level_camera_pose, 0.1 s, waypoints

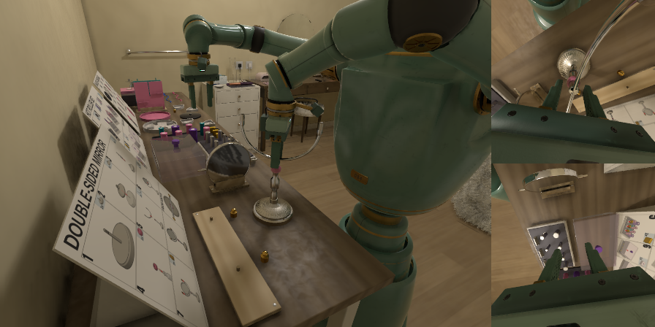R -141 206 833, 0 100 0, -88 0 -47, 45. L 85 287 590, 0 100 0, -27 0 -96, 39. Camera 459, 1 45 89, 100 -2 0
R465551458500600500412500453045 L521572397500600500473500404039

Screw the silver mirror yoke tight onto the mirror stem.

R465551458500600500411500454045 L521572397500600500461500408007
